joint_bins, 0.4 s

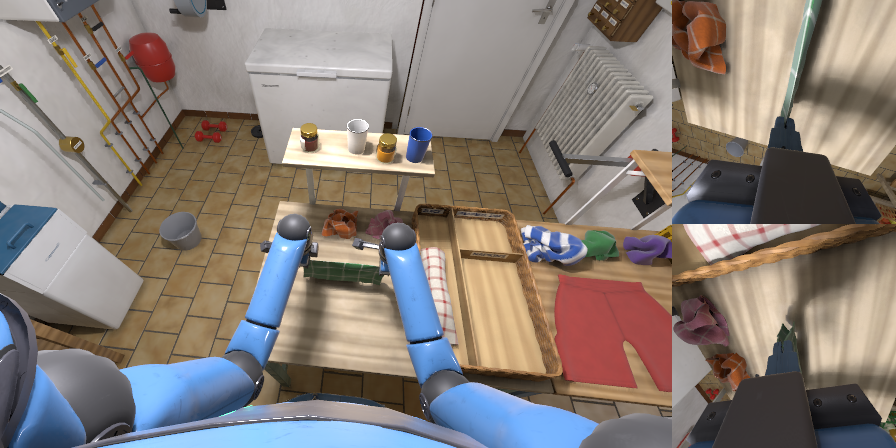R joints -17 9 96 -3 -94 106, 518 -96 141, 19 0 -98, -98 0 -19, 2. L joints -10 8 97 -2 -95 -80, 520 143 140, 19 0 -98, -98 0 -19, 2. Torso joints 802. Base. Head 6 54. Camera 104 7 918, 58 6 -81, 10 -99 0

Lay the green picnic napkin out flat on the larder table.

119 101 140 117 166 138 8 123 98 142 123 169 134 8 128 128 128 128 128 128
